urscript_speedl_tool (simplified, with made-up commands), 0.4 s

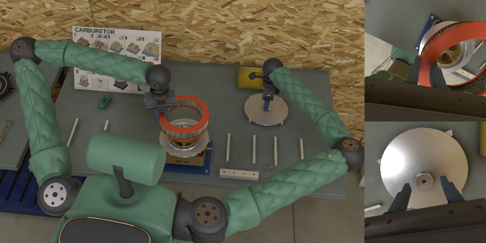R 347 1461 1356, 0 100 0, 23 0 97, 62. L -107 1252 1098, -1 100 1, 99 0 15, 21. Base. Camera 1512, -2 76 65, 100 2 0

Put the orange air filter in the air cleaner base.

right: speedl(in_tool([0.000, 0.000, 0.000, 0.00, 0.00, 0.00]), a=5)
right: rq_move(111)
left: speedl(in_tool([0.002, -0.003, 0.137, 0.00, 0.00, 0.01]), a=5)
left: rq_move(255)
set_base([0.000, 0.000, 0.000])
